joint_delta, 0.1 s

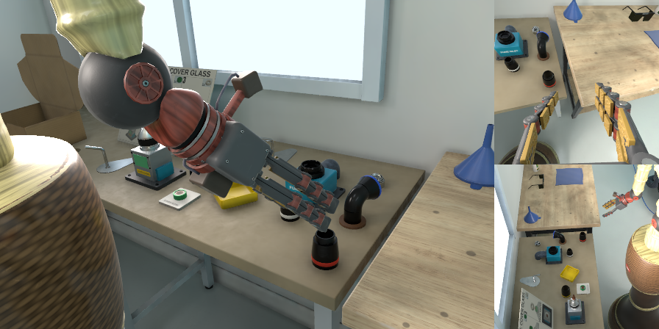R joints 88 4 45 120 118 38 1, 200 -441 238, 56 -40 -72, -44 -89 15, 68. Torso joints 410. Base. Camera -232 -583 515, 81 40 -43, 41 -91 -8

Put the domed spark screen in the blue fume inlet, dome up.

R399525483468533438551500 B500500500
